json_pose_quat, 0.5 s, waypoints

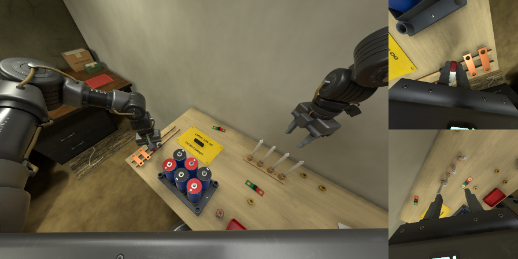R 406 -371 298, 0 0 -100, -98 -18 0, 54. L 502 212 85, 0 0 -100, -22 98 0, 15. Base. Camera 128 -1 676, 65 -1 -76, -1 -100 0
{"right": {"position": [0.406, -0.371, 0.298], "rotation": [0.001, 0.768, -0.641, -0.001], "gripper": 0.054}, "left": {"position": [0.502, 0.212, 0.085], "rotation": [0.001, 0.109, -0.994, 0.000], "gripper": 0.015}, "base": [0.000, 0.000, 0.000]}

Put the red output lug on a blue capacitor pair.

{"right": {"rotation": [0.001, 0.768, -0.640, 0.000]}, "left": {"position": [0.462, 0.183, 0.153], "rotation": [-0.001, -0.378, -0.926, -0.001], "gripper": 0.000}}
